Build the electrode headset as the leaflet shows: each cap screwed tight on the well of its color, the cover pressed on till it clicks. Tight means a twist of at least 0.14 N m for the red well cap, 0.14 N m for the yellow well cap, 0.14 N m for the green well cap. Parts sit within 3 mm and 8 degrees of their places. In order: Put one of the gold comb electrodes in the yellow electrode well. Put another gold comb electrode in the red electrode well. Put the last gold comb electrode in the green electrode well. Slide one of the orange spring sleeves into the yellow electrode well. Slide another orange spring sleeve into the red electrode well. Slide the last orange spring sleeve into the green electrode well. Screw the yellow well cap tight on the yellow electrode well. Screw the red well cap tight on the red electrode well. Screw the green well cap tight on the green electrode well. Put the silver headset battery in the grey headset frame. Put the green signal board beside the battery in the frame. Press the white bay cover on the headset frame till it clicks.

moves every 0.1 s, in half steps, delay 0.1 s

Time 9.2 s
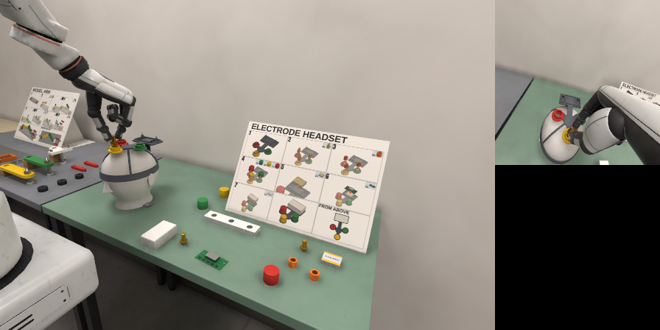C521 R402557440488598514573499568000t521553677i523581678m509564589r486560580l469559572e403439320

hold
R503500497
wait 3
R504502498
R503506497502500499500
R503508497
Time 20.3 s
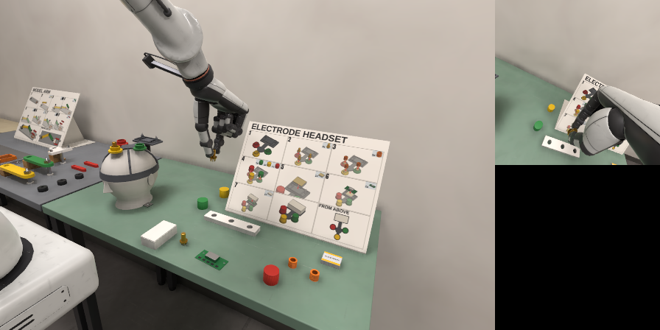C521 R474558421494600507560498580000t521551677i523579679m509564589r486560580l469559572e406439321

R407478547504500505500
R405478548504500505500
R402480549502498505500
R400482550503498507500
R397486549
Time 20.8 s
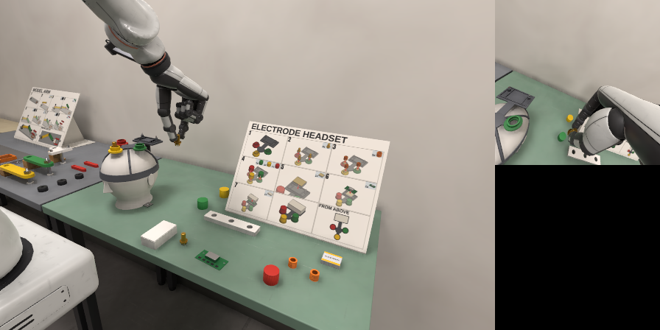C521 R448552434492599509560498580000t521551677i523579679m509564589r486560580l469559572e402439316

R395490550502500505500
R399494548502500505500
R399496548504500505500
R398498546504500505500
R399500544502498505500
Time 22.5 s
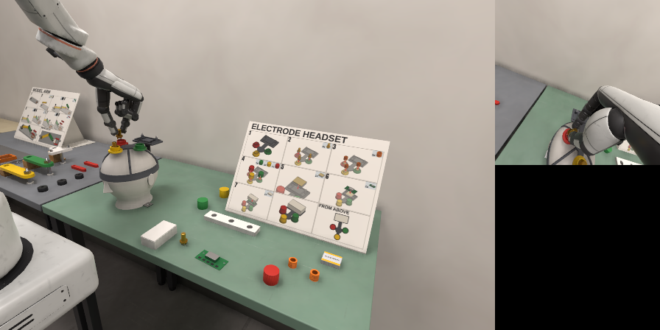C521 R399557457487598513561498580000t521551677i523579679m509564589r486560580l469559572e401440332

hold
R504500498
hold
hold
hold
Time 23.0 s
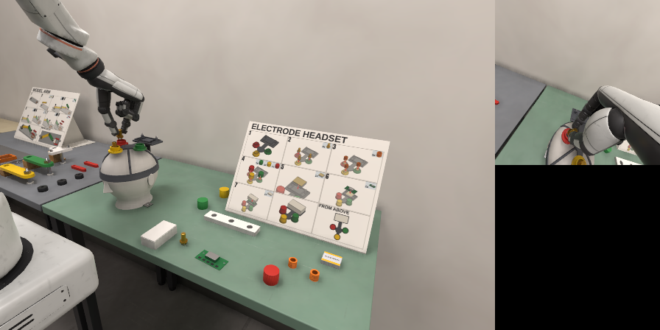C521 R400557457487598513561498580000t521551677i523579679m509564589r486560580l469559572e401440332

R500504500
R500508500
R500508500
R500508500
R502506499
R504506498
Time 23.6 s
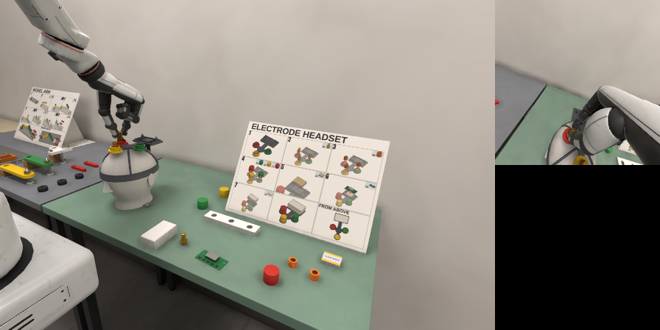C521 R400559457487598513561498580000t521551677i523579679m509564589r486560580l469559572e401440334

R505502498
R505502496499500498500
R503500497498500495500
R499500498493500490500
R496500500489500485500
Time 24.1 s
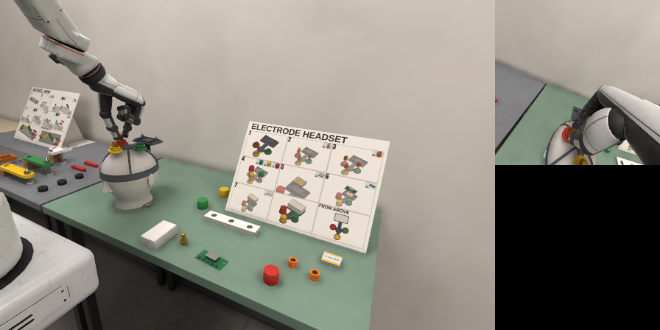C521 R400560457489599512560497580000t521551677i523579679m509564589r486560580l469559572e401441335

R495500502486500484500
R495502502490500487500
R496504500493500490500
R500504500
R500504500
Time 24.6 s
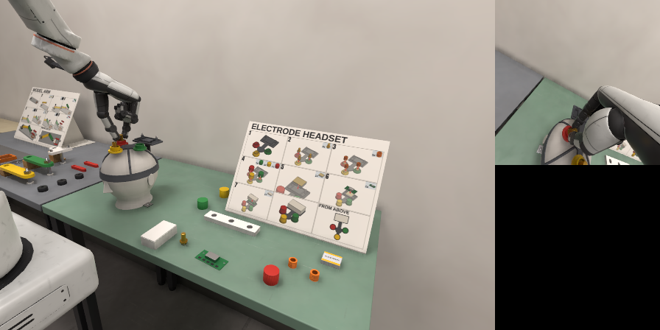C521 R399561457501600503560497580000t521551677i523579679m509564589r486560580l469559572e399442341

hold
hold
hold
R502496499t501505499i500496499
Rt501500500i500499500
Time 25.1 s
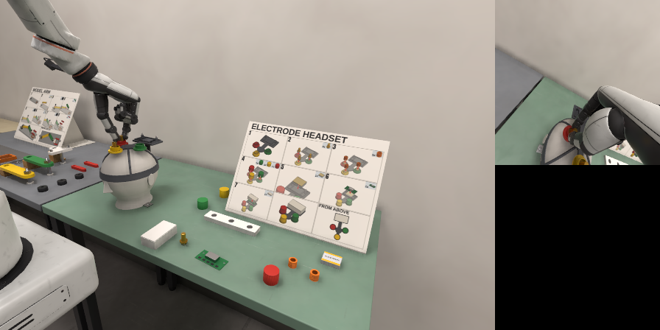C521 R399562458502600502560497580000t521551677i523579679m509564589r486560580l469559572e398442341

R503496497t500499500i500501500
Rt500498500i500501500
Rt500498500i500502500
Rt500498500i500503500
Rt500494499i499508499m500498504r500500504l501498504
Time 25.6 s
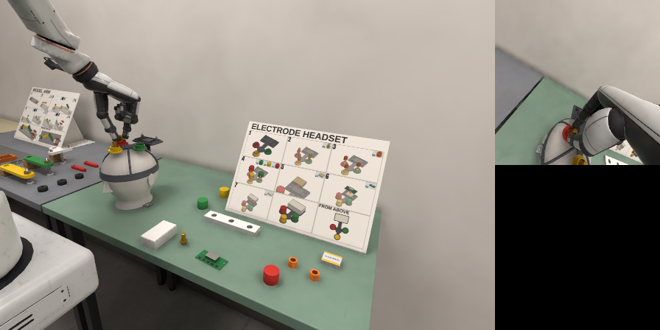C521 R400562457502600502560497580002t521548677i523581679m509564589r486560580l469559572e398442341

Rt500496499m500496506r500498505l500498504
Rm500499510r500496506l501497508
Rm500500506r500498507l500499505
R502488499m500500504r500499506
R504466500500498500500i500499500m499500503r500501505l500500502
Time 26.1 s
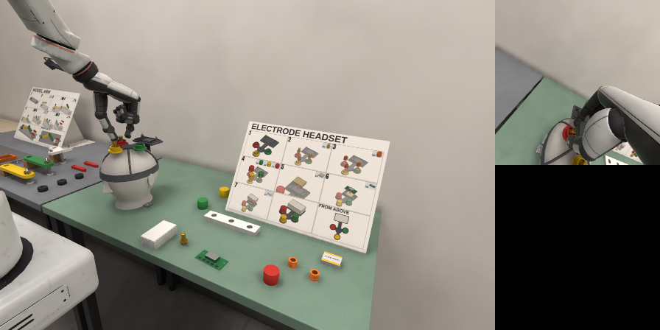C521 R400562457502600502560497580010t521544676i522589678m510561598r486557587l469556579e398442341

R511444491500494500500t500497500i499503500m499500503r500500503l501500502
R527434468500486500500m499500503r500500503l501500502
R545444444498478501500m500500503l501500502
R563472430499474503500m500500503l500500502
R570498426501474502500m500501503l500499502
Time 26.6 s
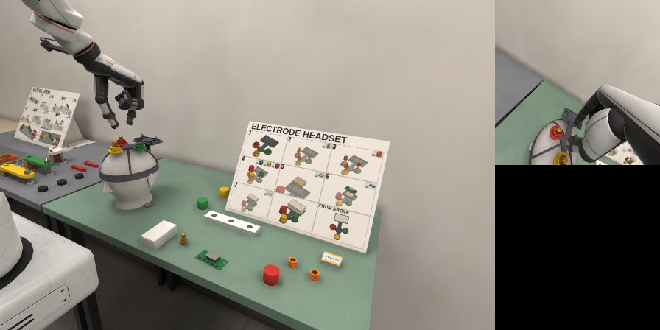C521 R405549451501600502552498586014t521541676i521592678m509561603r486557593l470556583e402439327

R562514432500476500500
R553520438497478499500i500499500
R545520449497480499500
R538516458498484501500
R533516465498486501500
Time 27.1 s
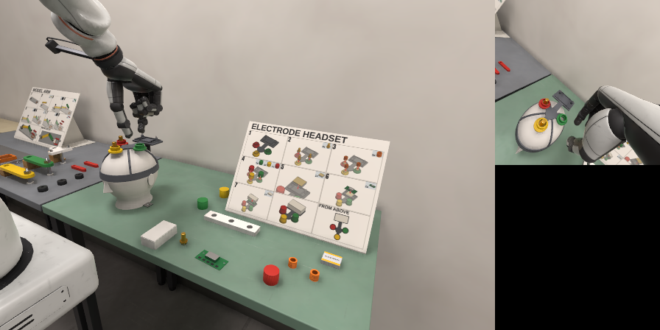C521 R421552434500600502531498595014t521541676i521592678m509562605r486557594l469555584e402439310

R532516470497486499500
R532516470499486498500
R532518470500486500500
R532522468500486500500
R532524468500486500500
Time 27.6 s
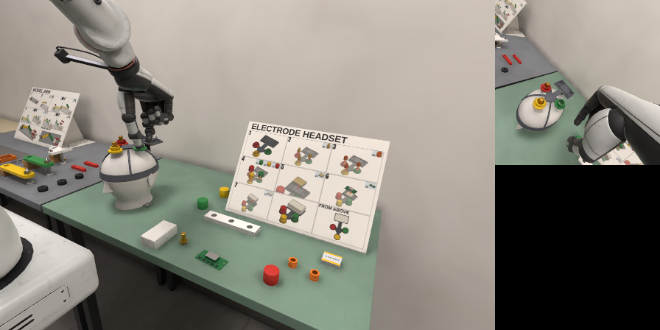C521 R429557426500600502517498598014t521541676i522592678m509562605r486557594l470555584e399439307

R532522468498486501500
R533524467497484499500
R537530461499482498500
R539536456500480500500
R538542454500478500500
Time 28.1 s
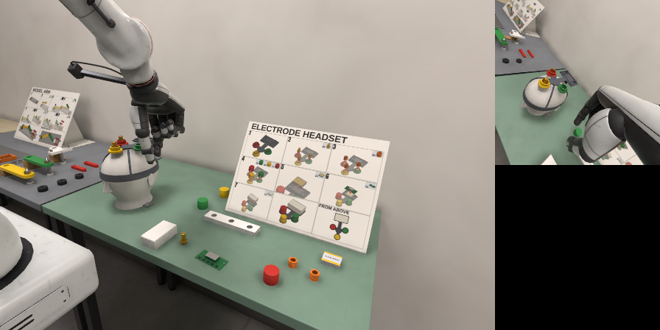C521 R438564416500600501503499600014t521541676i522592678m509562605r486557594l470555584e399439311

R544552451499476498500
R550564446497474499500
R550570446497472499500
R548576447497472499500
R543584454497474499500
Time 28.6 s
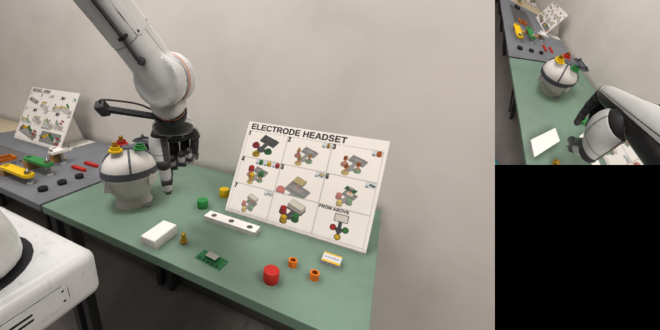C521 R451579403499600502479498598014t521541676i522592678m509562605r486557594l470555584e410439324

R535590466497476499500
R520576482497482499500
R506554495
R500526500498498496500
R497506499
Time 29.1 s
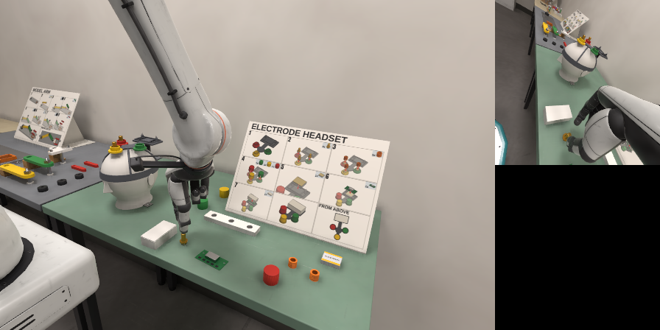C521 R458600395498600500462499592014t521541676i522592678m509562605r486557594l470555584e434447338

hold
R499498498
hold
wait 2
R498500501
hold
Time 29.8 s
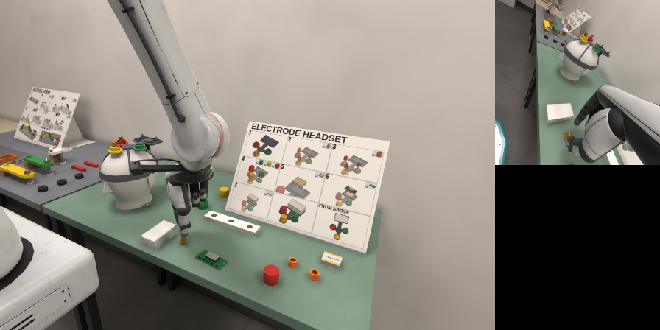C521 R458601395500600500461500592014t521541676i522592678m509562605r486557594l470555584e434447338

hold
hold
R502508499
R502520499
R502524499
R502522499t500502501i500497500
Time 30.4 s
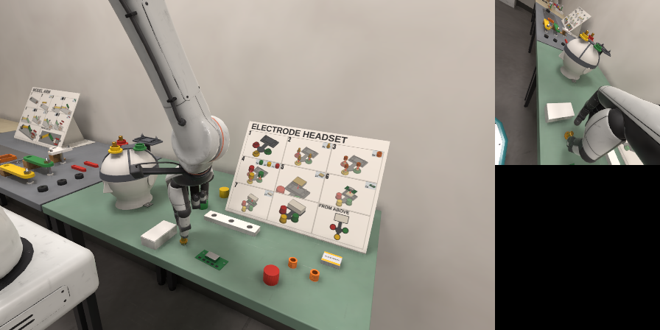C521 R458603396500600500461500592014t521541676i522592678m509562605r486557594l470555584e436448340

R504514498t500504500i500495500
R504506498i500495500
R502502499502498499500t500505500i500494500
Ri500494500
R499498498500500500500t500504500i501494500
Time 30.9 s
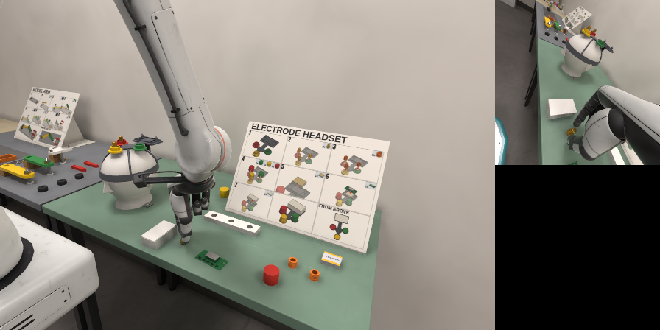C521 R459607396500600500461500592007t521545676i522587678m509562606r486557594l470555584e439450342

Rt500505500i501494500
Rt500505500i501494500
Rt500504500i500494500
Rt500502499i500496498m500500499
Rt501506498i501493497m500500496r500501497l501501497
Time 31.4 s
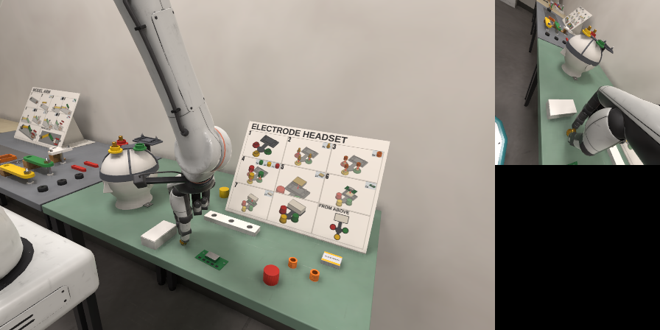C521 R459607396500600500461500592000t521550677i523580679m509562606r486557594l470555584e439450341

Rt501508497i501493496m500499495r500500496l501501496
Rt501509498i501492498m500500495r500500496
R498488501500502500500t501508498m500500495r500500496l501501496
R497468503500504500500m500500496r500500496
R491446513501508502500m500500496r500500496l500501497
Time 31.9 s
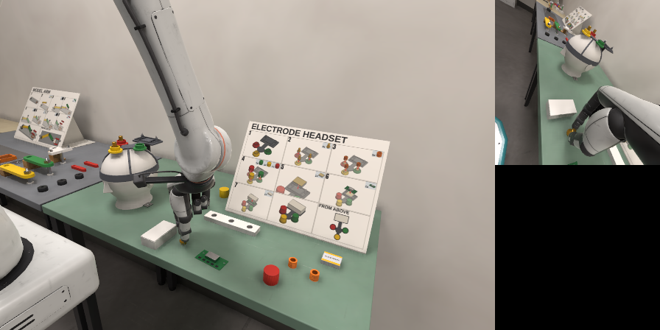C521 R459606396500600500461500592000t521551677i523579679m509562599r486557589l470557580e438450341

R479430527499516503500m500500496r500501496l500501497
R469424538498522505500
R463422545498526505500m500500496r499501496l500501497
R461428551498528505500m500500496r499501496l500501497
R462432557501530506500
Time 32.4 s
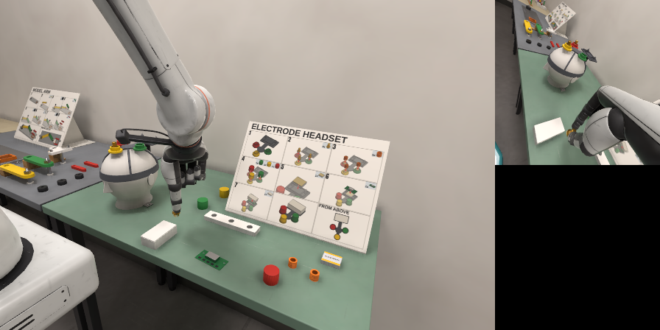C521 R453588404497600499477500597000t521551677i523579679m509562594r486558583l470558575e420442332

R459434560501530508500m500501497r500502498l500501498
R457436559501530506500
R458438557501528506500
R459444550502526505500m500501499r499502499
R463450543502524505500
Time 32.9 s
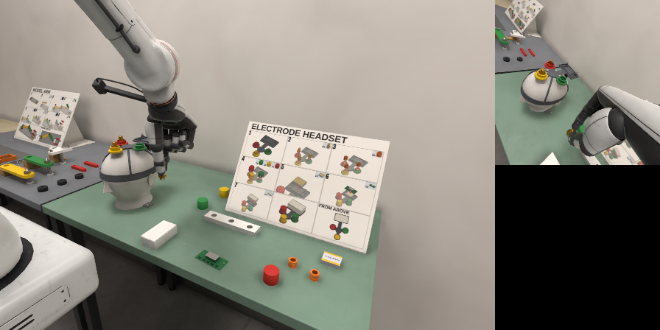C521 R442572418492600500503501600000t521551677i523579679m509563589r486560580l469560572e406439322

R464456541502522505500
R466462542502520505500
R467466539502518505500
R468466541502518505500
R467466544503518503500
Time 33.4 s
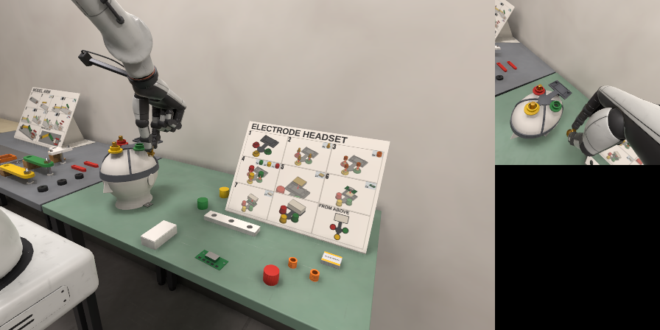C521 R431559432487599503525500597000t521551677i523579679m509564589r485561579l469560572e403439317

R465468544503518503500
R463474543502518504500
R460486547502516504500
R463502543502514504500
R481520522502510504500
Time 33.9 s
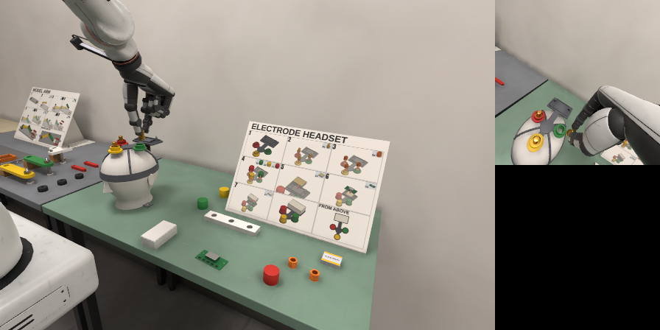C521 R421552445486599507541500591000t521551677i523579679m509564589r485561579l469560572e403439320

R496528506
R501518497
hold
hold
hold
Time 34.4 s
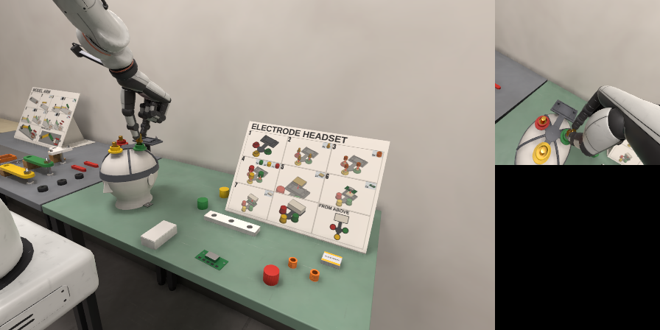C521 R419557448484598508545500589000t521551677i523579679m509564589r485561579l469560572e404439325

hold
R503500497
hold
R501498497500502500500
hold
R502498499
